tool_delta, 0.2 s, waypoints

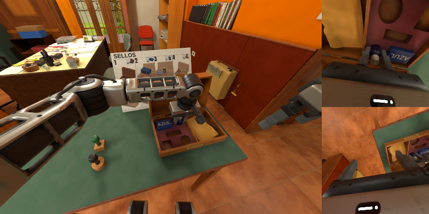R 335 227 185, -4 98 20, -99 0 -16, 110. L 87 386 324, -4 98 17, -97 0 -25, 31. Base. Camera 429, 0 68 73, 100 0 0

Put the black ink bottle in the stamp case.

R500500500 L501500500500501500515 B500500500
